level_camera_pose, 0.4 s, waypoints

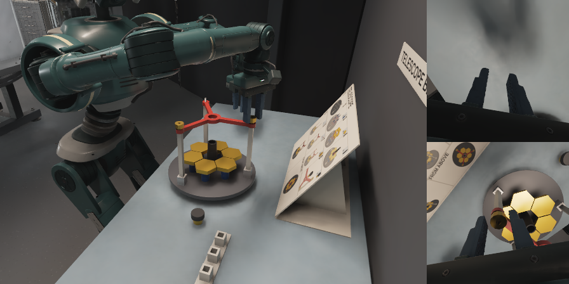R 111 346 747, 1 100 -2, -80 0 -60, 33. L 107 472 1098, 0 100 0, 65 0 -76, 28. Base. Camera 1382, 1 50 87, 100 -1 0
R528587437501600498420500440033 L527618525500600500565500424028 B500500500

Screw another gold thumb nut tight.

R528587437501600498498498400033
